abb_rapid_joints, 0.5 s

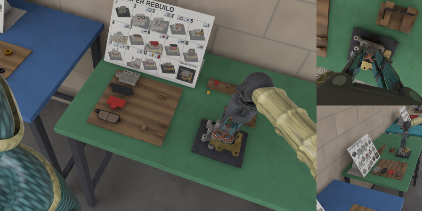R joints 139 57 36 112 115 66 30, 675 -344 107, 4 14 -99, 16 -98 -13, 29. Torso joints 561. Base. Camera -6 -359 971, 57 24 -78, 46 -88 7
MoveAbsJ [139.0,57.4,36.5,112.3,114.5,65.9,29.5], vmax, fine, tool0;
g_MoveTo 29.0;
Set_torso [561.5];
Set_base [0.0,0.0,0.0];

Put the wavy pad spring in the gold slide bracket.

MoveAbsJ [138.2,57.2,36.3,112.1,114.1,65.1,29.5], vmax, fine, tool0;
g_MoveTo 21.3;
